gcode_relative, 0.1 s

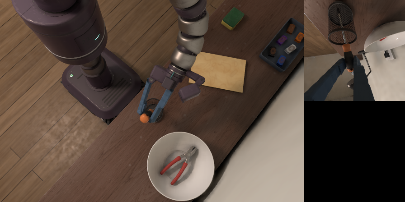R 561 -98 162, 15 -84 -52, 99 17 1, 31. Camera 675 -233 1036, -17 20 -96, 75 66 1

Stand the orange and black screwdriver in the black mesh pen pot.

G91 G1 X0.0 Y0.8 Z-2.3 A0.0 B0.0 C0.0 S0.4
